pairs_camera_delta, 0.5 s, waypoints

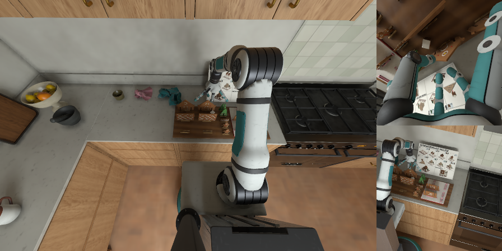R 164 -202 910, 1 51 86, 2 -86 51, 36, tips 0 -26 147, 113 -37 129, 15 21 146, -15 21 147, -109 -36 132. Camera 850, 0 -51 -86

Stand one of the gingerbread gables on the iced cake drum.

position x=-16 y=-2 z=+20 rotation rx=+0.2 ry=-0.3 rz=+0.1 grip=+1 thumb thumb_x=+0 thumb_y=+0 thumb_z=+0 index index_x=+0 index_y=+0 index_z=+0 middle middle_x=+0 middle_y=+0 middle_z=+0 ring ring_x=+0 ring_y=+0 ring_z=+0 little little_x=-3 little_y=-1 little_z=-3
